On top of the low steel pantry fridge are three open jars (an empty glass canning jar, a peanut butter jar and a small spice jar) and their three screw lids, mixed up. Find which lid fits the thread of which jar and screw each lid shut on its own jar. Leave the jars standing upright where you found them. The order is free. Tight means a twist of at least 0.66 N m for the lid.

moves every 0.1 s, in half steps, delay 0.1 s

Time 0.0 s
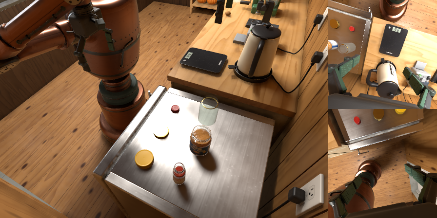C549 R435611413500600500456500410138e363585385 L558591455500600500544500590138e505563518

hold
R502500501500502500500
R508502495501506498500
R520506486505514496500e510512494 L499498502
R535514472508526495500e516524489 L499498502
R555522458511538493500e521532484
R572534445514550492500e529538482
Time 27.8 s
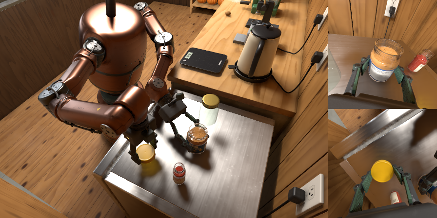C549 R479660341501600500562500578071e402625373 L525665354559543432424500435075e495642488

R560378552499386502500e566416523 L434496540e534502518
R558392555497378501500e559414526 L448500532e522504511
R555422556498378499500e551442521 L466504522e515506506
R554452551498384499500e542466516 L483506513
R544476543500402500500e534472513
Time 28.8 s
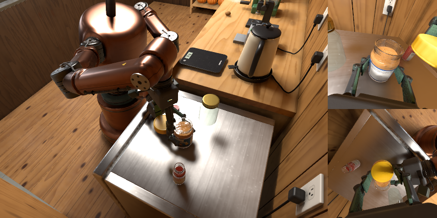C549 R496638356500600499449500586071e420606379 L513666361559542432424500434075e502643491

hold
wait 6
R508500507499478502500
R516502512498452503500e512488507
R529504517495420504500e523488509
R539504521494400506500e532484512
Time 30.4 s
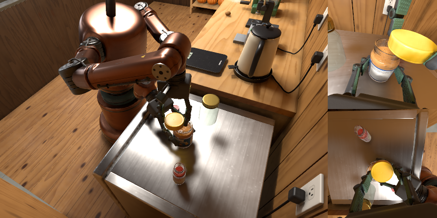C549 R506640361499600492401500512071e426604381 L513666361560542432425500434075e501643491

R539512516491406499500
R527514509494434499500
R517514503497462498500
R509510496
R505506491
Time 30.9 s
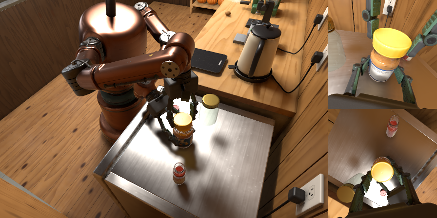C549 R513643363505599489408500461071e428606381 L513666361559542432424500434075e501643491

R503502490503498502500
R502502492507500504500
R500504496510500506500
R499504497513500505500
R499506497513500505500
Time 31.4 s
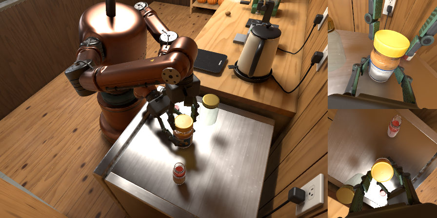C549 R514644361503600493409500460071e431607381 L513666361559542432424500434075e501643491

R501508498511500504500
R500510500507500504500
R499512502
R498512503
R498510503
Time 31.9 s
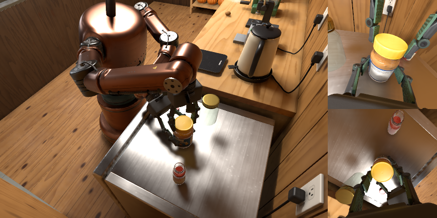C549 R514646361500600500409500460071e434608382 L513666361560542432425500434075e501643491

hold
hold
hold
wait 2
R499498502499504502500
R499502502499526502500
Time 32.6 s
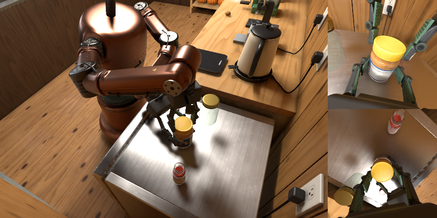C549 R513647361500600500409500460071e433609382 L513666361559542432424500435075e501643491

R501504503499556502500
R501508503500586500500
R501510503500606500500
R501508503500616500500
R502508501500620500500
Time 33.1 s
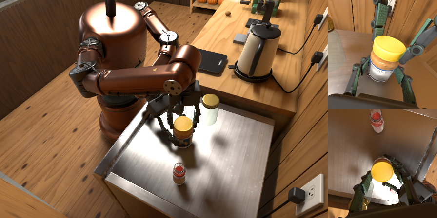C549 R513647361501600500400501504071e433609382 L513666361559542431424500435075e502643491

R500506500500622500500
R500506500500624500500
R500506500500624500500
R500506500500624500500
R500504500500624500500
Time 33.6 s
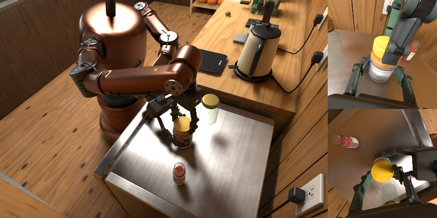C549 R513647361500600500436500577071e434609382 L513666361559542432424500435075e502643491

R500506500500624500500
R500506500500624500500
R498504499500624500500
R498506499500624500500
R497506501498624499500
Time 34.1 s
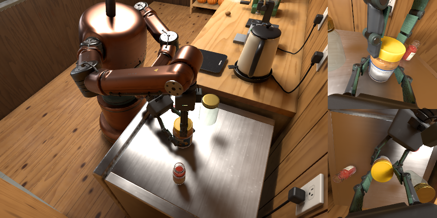C549 R513647361500600500514500599071e434609382 L513666361559542432424500435075e502643491

R497506501498624499500
R497506501498624499500
R497506501500624500500
R497506501500624500500
R497506501500624500500
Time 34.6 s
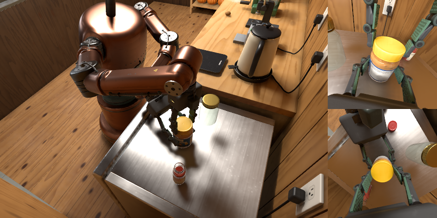C549 R513647361500600499583500555071e434609382 L513666361559542431424500435075e502643491

R497506501500624500500
R497506501498624499500
R497506501498624499500
R497506501498624499500
R497506501500624500500
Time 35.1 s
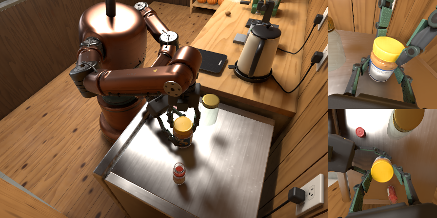C549 R513647361500600499597500475071e434609382 L513666361559542431424500435075e502643491

R499506502500624500500
R499506502500614500500
R498506503498596499500
R498506503498576499500
R499506502498558499500
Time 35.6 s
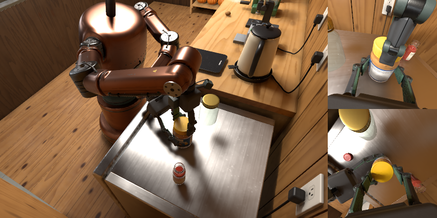C549 R513647361500600500554500416071e433609382 L513666361558542431424500436075e502643491

R499506502500544500500
R499506502500534500500
R499506502500528500500
R499506502500524500500
R500506500500520500500
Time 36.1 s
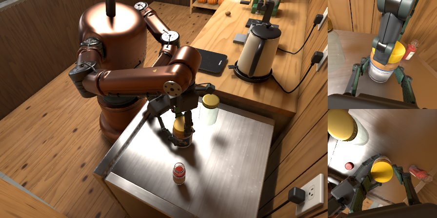C549 R513648361500600500533500405071e433609381 L513666361557543430423500437075e503643492

hold
hold
hold
R500500500500500500500
hold
hold
